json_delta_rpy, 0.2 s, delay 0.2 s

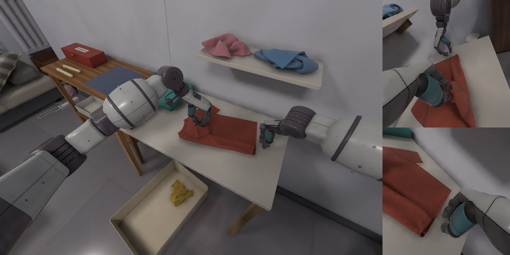R 727 -227 775, -11 -1 -99, 99 0 -11, 14, tips 21 41 153, 30 75 155, 6 75 155. L 733 89 841, 1 0 -100, -23 97 0, 0, tips 22 -51 151, 30 -70 154, 7 -64 152. Base. Head 12 48. Camera 216 16 1381, 65 14 -74, 21 -98 0

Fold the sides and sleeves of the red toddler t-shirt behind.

{}
